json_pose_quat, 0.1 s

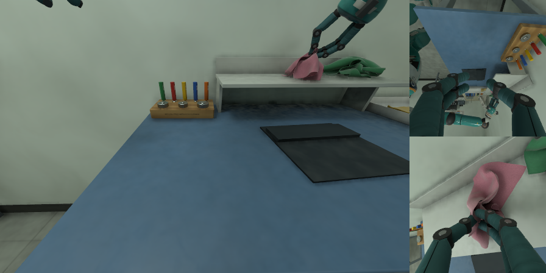R 700 -349 1060, 52 23 -82, -20 -90 -38, 0, tips 0 -9 146, 12 3 147, -12 6 147. L 468 209 1132, 8 -64 -76, 100 5 6, 30, tips 0 24 146, 12 -23 147, -12 -23 147. Base. Head 0 31. Camera 198 0 1055, 85 0 -52, 0 -100 0
{"right": {"position": [0.700, -0.349, 1.060], "rotation": [0.162, -0.943, 0.151, -0.248], "gripper": 0.000, "thumb": [0.000, -0.009, 0.146], "index": [0.012, 0.003, 0.147], "middle": [-0.012, 0.006, 0.147]}, "left": {"position": [0.468, 0.209, 1.132], "rotation": [0.268, 0.655, 0.673, -0.217], "gripper": 0.030, "thumb": [0.000, 0.024, 0.146], "index": [0.012, -0.023, 0.147], "middle": [-0.012, -0.023, 0.147]}, "base": [0.000, 0.000, 0.000], "head": [0.000, 0.549]}

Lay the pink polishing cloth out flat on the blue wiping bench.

{"right": {"position": [0.696, -0.345, 1.093], "thumb": [0.000, 0.007, 0.139], "index": [0.012, -0.009, 0.142], "middle": [-0.012, -0.005, 0.142]}, "left": {"position": [0.468, 0.209, 1.131], "middle": [-0.012, -0.023, 0.146]}, "head": [0.000, 0.546]}
